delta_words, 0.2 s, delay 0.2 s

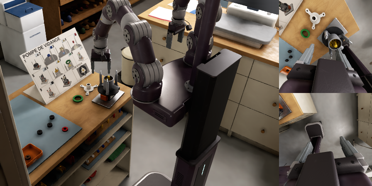R 247 849 1540, 0 100 0, 67 0 74, 94. L -151 965 1401, 0 100 0, 100 0 8, 74. Base. Camera 1159, 4 62 78, 100 -6 0

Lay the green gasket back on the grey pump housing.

R left 1 tipaway 0 L left 74 down 54 near 14 cw 1 open 1 B500500500
